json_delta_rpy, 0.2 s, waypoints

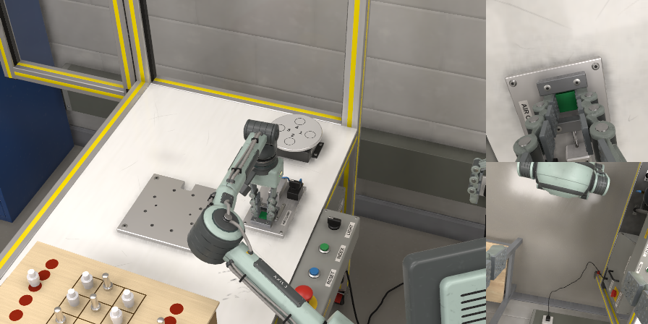R 330 44 401, 0 0 -100, 0 100 0, 116. L 507 566 33, 0 0 -100, -1 100 0, 19. Camera -692 83 1398, 67 30 -68, 37 -93 -4

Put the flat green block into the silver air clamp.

{"left": {"position": {"x": 0.1, "y": 0.0, "z": 0.0}, "grip": 0.30}}
